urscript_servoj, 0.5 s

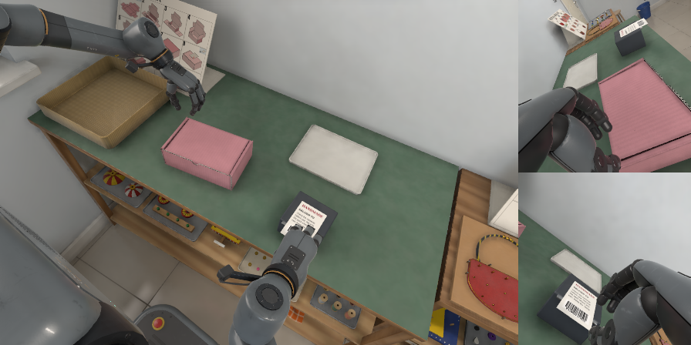R joints -18 69 -38 138 -33 -52 89, 428 -210 146, 42 1 -91, 91 2 42, 29, tips 17 24 123, 26 69 125, 6 70 124, -15 70 121. L joints 76 65 -111 61 -17 54 88, 617 288 135, -9 -3 -100, -36 93 0, 31, tips 17 -23 123, 26 -71 124, 6 -70 124, -15 -71 121. Torso joints 736. Base. Camera 151 -254 773, 51 29 -81, 57 -82 7
servoj([-0.3059, 1.2090, -0.6651, 2.4130, -0.5760, -0.9012, 1.5496]) # right
rq_move(179) # right
set_thumb([0.017, 0.024, 0.123]) # right
set_index([0.026, 0.069, 0.125]) # right
set_middle([0.006, 0.070, 0.124]) # right
set_ring([-0.015, 0.070, 0.121]) # right
servoj([1.3270, 1.1334, -1.9373, 1.0680, -0.2888, 0.9407, 1.5284]) # left
rq_move(173) # left
set_thumb([0.017, -0.023, 0.123]) # left
set_index([0.026, -0.071, 0.124]) # left
set_middle([0.006, -0.070, 0.124]) # left
set_ring([-0.015, -0.071, 0.121]) # left
set_torso([0.736])
set_base([0.000, 0.000, 0.0000])

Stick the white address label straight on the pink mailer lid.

servoj([-0.3084, 1.2108, -0.6634, 2.4133, -0.5766, -0.8998, 1.5511]) # right
rq_move(178) # right
set_thumb([0.016, 0.024, 0.123]) # right
set_index([0.026, 0.069, 0.124]) # right
set_ring([-0.015, 0.069, 0.121]) # right
servoj([1.3279, 1.1336, -1.9372, 1.0702, -0.2895, 0.9397, 1.5296]) # left
rq_move(172) # left
set_index([0.025, -0.070, 0.124]) # left
set_base([0.000, 0.000, -0.0038])
